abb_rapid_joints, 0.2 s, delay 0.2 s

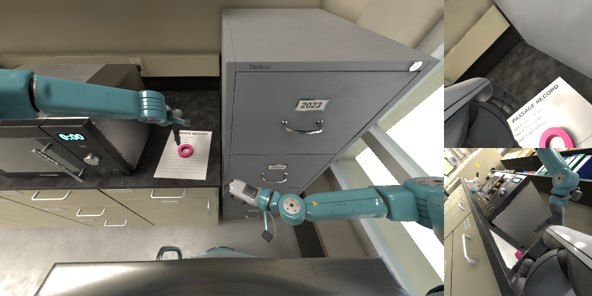R joints 54 48 -107 122 -49 -29 99, 329 -18 933, 30 48 -82, 44 69 57, 0, tips 21 44 81, 17 48 125, 6 43 75. L joints 106 34 -121 102 53 -54 86, 543 160 1024, 0 0 -100, -100 0 0, 85, tips 15 3 125, 21 -97 125, 4 -97 125. Torso joints 398. Camera 116 -1 1449, 63 -1 -78, -2 -100 0
T_ROB_R: MoveAbsJ [54.5,47.7,-107.2,122.1,-49.0,-28.8,99.3], vmax, fine, tool0;
T_ROB_R: g_MoveTo 0.0;
T_ROB_R: Set_thumb [21.2,44.4,80.7];
T_ROB_R: Set_index [17.1,48.4,124.7];
T_ROB_R: Set_middle [6.1,43.4,74.6];
T_ROB_L: MoveAbsJ [105.6,34.3,-121.1,102.4,53.4,-54.4,86.3], vmax, fine, tool0;
T_ROB_L: g_MoveTo 85.4;
T_ROB_L: Set_thumb [15.2,3.1,124.8];
T_ROB_L: Set_index [20.6,-97.2,125.3];
T_ROB_L: Set_middle [4.2,-97.3,125.2];
Set_torso [398.5];

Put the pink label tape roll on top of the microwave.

T_ROB_R: MoveAbsJ [54.7,47.8,-107.3,122.3,-48.8,-28.9,99.2], vmax, fine, tool0;
T_ROB_R: Set_thumb [21.4,44.5,80.9];
T_ROB_R: Set_index [16.9,48.2,124.8];
T_ROB_R: Set_middle [6.0,43.8,74.7];
T_ROB_L: MoveAbsJ [102.3,33.8,-121.8,101.1,49.5,-53.2,88.5], vmax, fine, tool0;
T_ROB_L: g_MoveTo 85.8;
T_ROB_L: Set_thumb [15.4,3.4,124.7];
T_ROB_L: Set_index [20.6,-97.2,125.2];
T_ROB_L: Set_middle [4.2,-97.9,125.1];
Set_torso [397.7];
